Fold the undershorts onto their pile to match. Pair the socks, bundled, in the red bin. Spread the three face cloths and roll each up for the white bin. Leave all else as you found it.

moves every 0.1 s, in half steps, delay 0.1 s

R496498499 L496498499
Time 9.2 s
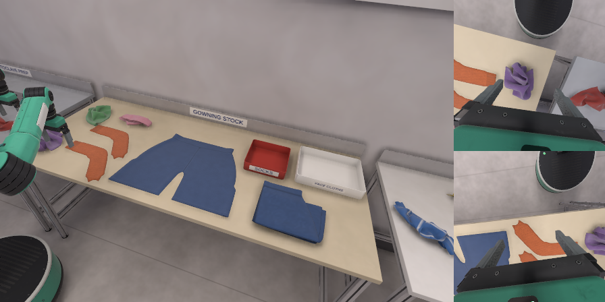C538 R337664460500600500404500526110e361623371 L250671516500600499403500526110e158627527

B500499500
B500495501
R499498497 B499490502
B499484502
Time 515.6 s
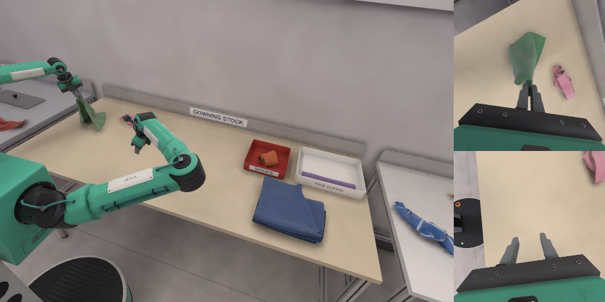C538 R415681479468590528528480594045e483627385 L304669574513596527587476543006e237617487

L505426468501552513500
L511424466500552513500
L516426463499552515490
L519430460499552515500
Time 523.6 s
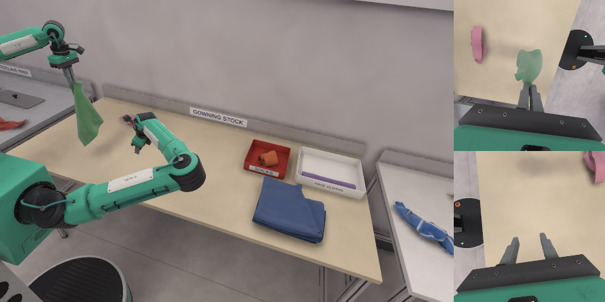C538 R415682479468590528528480594045e483626385 L335621519500600500471500404004e256594479

hold
hold
hold
hold
hold
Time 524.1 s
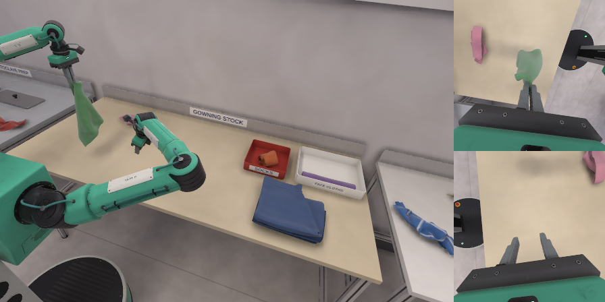C538 R415682479468590528528480594045e483626385 L335621519500600500471500404004e256594479

hold
hold
hold
hold
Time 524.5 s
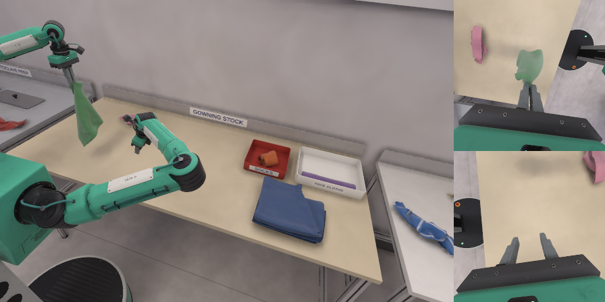C538 R415682479468590528528480594045e483626385 L335621519500600500471500404004e256594479

hold
hold
hold
hold
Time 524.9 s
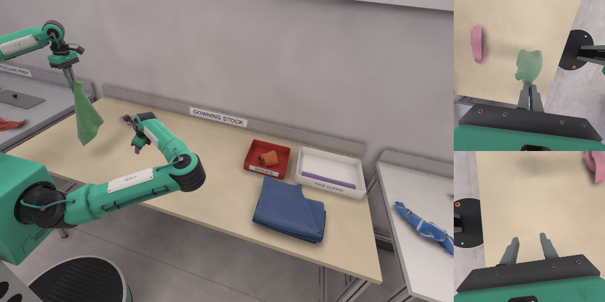C538 R415682479468590528528480594045e483626385 L335621519500600500471500404004e256594479

hold
hold
hold
hold
hold
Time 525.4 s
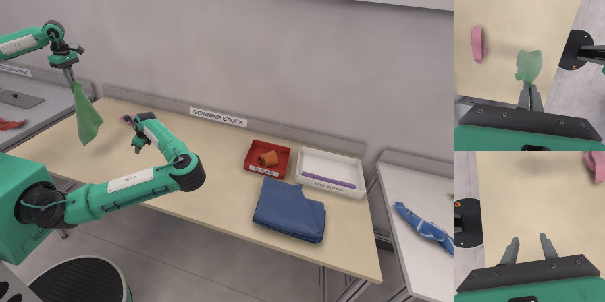C538 R415682479468590528528480594045e483626385 L335621519500600500471500404004e256594479

hold
hold
hold
hold
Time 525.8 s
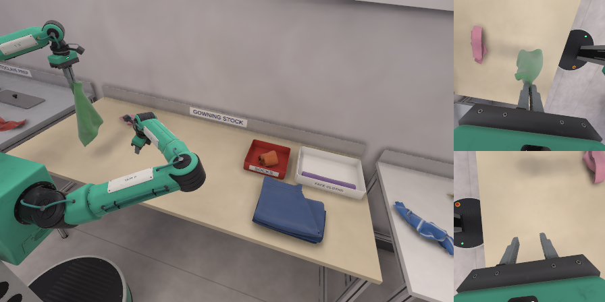C538 R415682479468590528528480594045e483626385 L335621519500600500471500404004e256594479

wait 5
R490494505502504505500 L499498502500480500500
R482490513505508510500 L500498504500458500500
R480490514505508510500 L500498504500450500500
R480490514505508510500 L500498504501450498500
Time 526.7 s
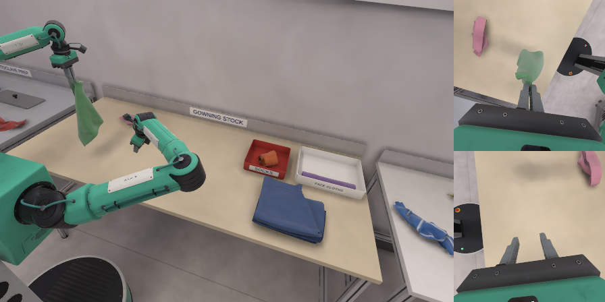C538 R413681481464588531532480593045e483627385 L336621520500600500490500400004e256593478

R477490515506508513500e497496508 L500498504501448498500
R478490513506508513500 L500498504500448500500
R478488513505508510500 L502498505500450500500
R478490513504508512500 L502498505500448500500e514490492
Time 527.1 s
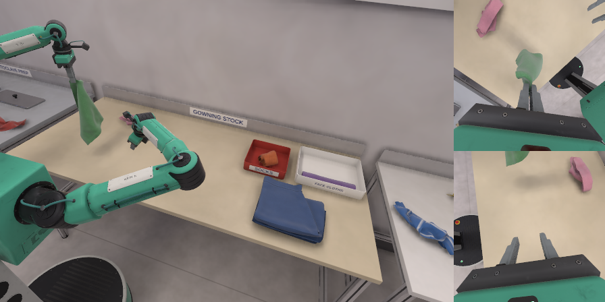C538 R408679484459584537539480590045e483626386 L336621522500600500528500404004e258591477

R476490512506506513500 L500498506501448498500
R476488512506508513500 L500498506501448498500
R476488512505508510500 L500500504500450500500
R476490512505508510500 L500498504500450500500
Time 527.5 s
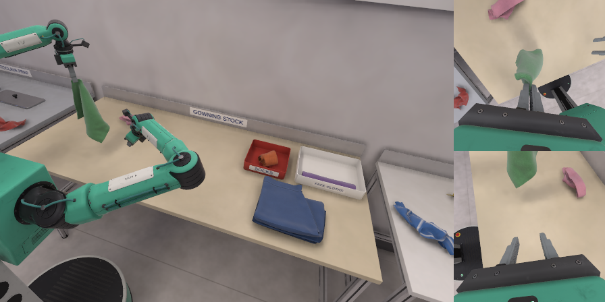C538 R404677487454578542546480587045e483627388 L337621523500600500561500421004e259589476

R476490512506508513500 L502498505500448500500
R475490510506508513500 L502498505500448500500e516488491
R475490510504506512500 L500498504500450500500
R475488510504506512500 L500498504502450501500
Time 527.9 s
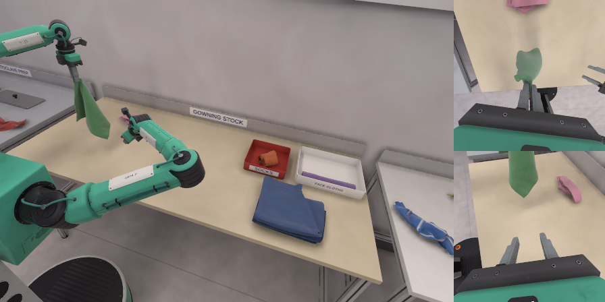C538 R399675490450573548553482583045e482627389 L338621525500600500586500449004e262587474

R474488512507508511500 L500498506502448501500
R475490510507508511500 L500498506500448500500
R476490508504508512500 L500498504501450498500
R473490509504508512500 L500500504501450498500
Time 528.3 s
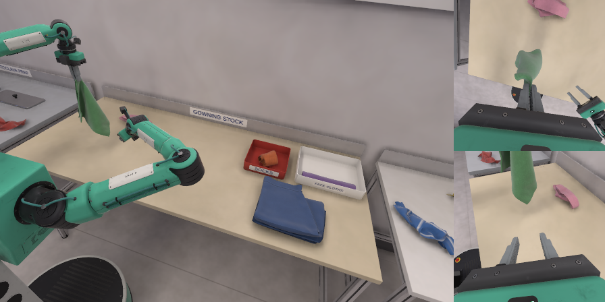C538 R394673493447566553559483579045e482627391 L339621527500600500599500485004e264585473

R473488509505508510500e490486515 L500498504500448500500
R473488509507508511500 L502498505500448500500
R475488510507508511500 L502498505500450500500
R474490507504508512497 L500498504500450500500e519492494
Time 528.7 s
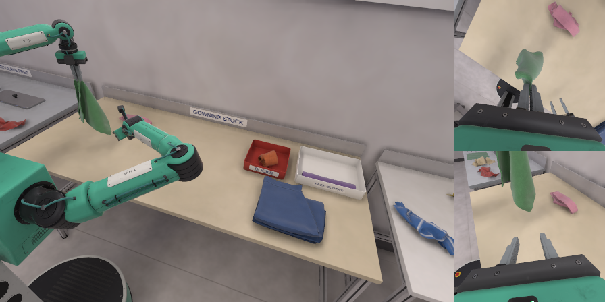C538 R389671495445560559565486575045e480624393 L339621528500600500598500522004e266584471

R474490507504508512500 L500498504500448500500
R471488509506508513500 L500498504500448500500
R471488509506508513500 L500500504500448500500
R471490509505508510500e488490521 L500500506500448500500
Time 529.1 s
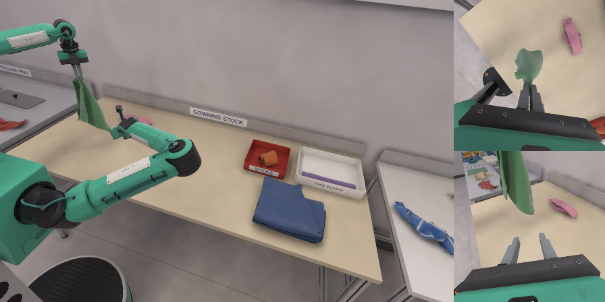C538 R384669497444552564570489571042e479622396 L340621529500600500582500557004e269582470

R472490507505508510500e492502523 L502498505500450500500
R470488506504508512500e497518525 L502498505502450501500
R472490507504508512500e503534527 L502498505502448501500e511506504
R471490509506508513500e502544529 L500498504501448498500
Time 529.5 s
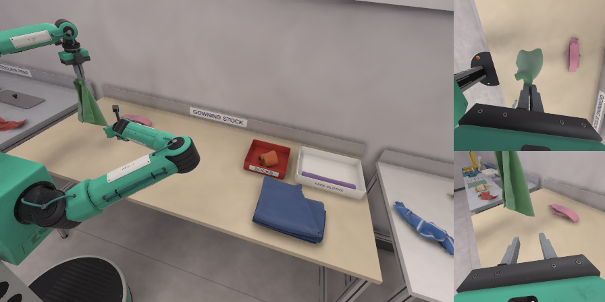C538 R377667500443545569575494566042e478624402 L341621531499600501552500586004e273581469

R471490509506508513500e502550529 L500498506501450498500
R471488509504508512497e502552530 L500498504500450500500
R472488507505508510497e499548532 L503498503500448500500e512512513
R473488505507506511500e496544528 L500498504500452500500
